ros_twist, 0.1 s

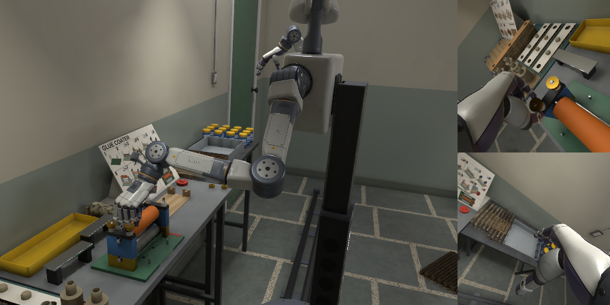R 340 -423 515, 0 0 -100, 100 0 0, 96, tips 15 -12 123, 21 106 124, 4 106 125, -13 107 122, -28 104 102. L 399 627 161, 0 0 -100, -30 -95 0, 16, tips 14 -26 124, 16 -69 125, 6 -45 69, -10 -42 62, -22 -41 56. Base. Camera -241 1412 701, 37 -88 -30, -91 -40 4

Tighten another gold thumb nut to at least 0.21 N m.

right_twist: {linear: {x: 0.000, y: 0.000, z: 0.000}, angular: {x: 0.00, y: 0.00, z: 0.00}}
right_gripper: {position: 0.096}
right_thumb: {thumb_x: 0.000, thumb_y: 0.000, thumb_z: 0.000}
right_index: {index_x: 0.000, index_y: 0.000, index_z: 0.000}
right_middle: {middle_x: 0.000, middle_y: 0.000, middle_z: 0.000}
right_ring: {ring_x: 0.000, ring_y: 0.000, ring_z: 0.000}
right_little: {little_x: 0.000, little_y: 0.000, little_z: 0.000}
left_twist: {linear: {x: 0.000, y: 0.000, z: 0.000}, angular: {x: 0.00, y: 0.00, z: 0.00}}
left_gripper: {position: 0.000}
left_thumb: {thumb_x: -0.016, thumb_y: -0.005, thumb_z: -0.001}
left_index: {index_x: 0.004, index_y: 0.011, index_z: -0.001}
left_middle: {middle_x: 0.000, middle_y: 0.000, middle_z: 0.000}
left_ring: {ring_x: 0.000, ring_y: 0.000, ring_z: 0.000}
left_little: {little_x: 0.000, little_y: 0.000, little_z: 0.000}
cmd_vel: {linear: {x: 0.000, y: 0.000}, angular: {z: 0.00}}
